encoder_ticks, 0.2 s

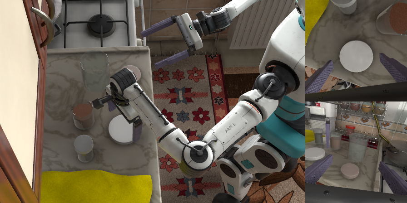R joints 63 5 -80 98 -163 36 -132, 476 265 1040, 46 85 -26, 88 -47 0, 128. L joints 90 89 -83 99 91 -97 88, 370 519 986, 0 0 -100, 98 -22 0, 128. Torso joints 382. Camera -156 1067 2478, 30 -39 -87, -75 -66 4
2762,2108,1132,3158,193,2453,546,128,3069,3063,1105,3178,3082,945,3044,128,382

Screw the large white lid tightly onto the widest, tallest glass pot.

2762,2109,1132,3158,193,2453,546,128,3040,3067,1088,3183,3075,990,3045,128,382
